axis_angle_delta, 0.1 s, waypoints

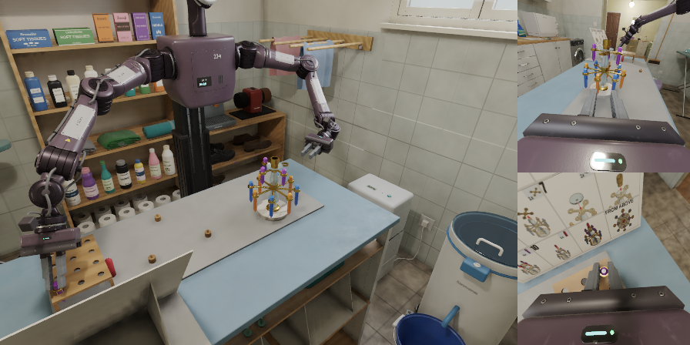R 611 -716 940, 52 -23 -82, -40 -92 0, 14. L 536 188 976, 25 -95 -17, -97 -25 0, 25. Base. Camera 1290 -660 1521, -68 54 -49, 62 79 1

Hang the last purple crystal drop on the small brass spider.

right position: -0.1 0.1 2.8; rotation: -0.62 -0.66 0.43 0.4; gripper: 0.7
left position: 0.0 0.0 0.0; rotation: 0.12 0.01 0.99 0.8
base: 0.0 -0.1 0.0
